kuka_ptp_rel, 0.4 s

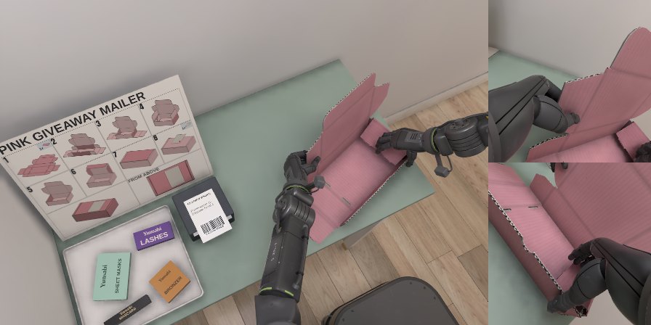R joints 92 28 -127 102 39 -33 73, 514 -51 828, -1 -1 -100, 82 57 -1, 71, tips 13 -2 105, 17 81 105, 3 82 105, -11 82 101, -23 83 89. L joints 57 57 -85 94 43 -4 106, 582 164 891, 16 -88 -45, -97 -24 11, 0, tips 13 -33 104, 18 -42 105, 3 -41 105, -10 -39 102, -24 -40 92. Torso joints 729. Base. Camera 296 489 1738, 38 -17 -91, -43 -90 0

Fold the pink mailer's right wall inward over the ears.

R: PTP_REL {A1 3.59, A2 -0.68, A3 -7.28, A4 -4.34, A5 14.45, A6 17.29, A7 -24.15}
R: GRIP(70.1)
R: SET_thumb({thumb_x -1.1, thumb_y -0.3, thumb_z -0.4})
R: SET_ring({ring_x 0.3, ring_y -0.3, ring_z 0.9})
L: PTP_REL {A1 -0.20, A2 -0.11, A3 0.05, A4 -0.22, A5 -0.09, A6 0.16, A7 -0.03}
SET_torso({t1 1.4})
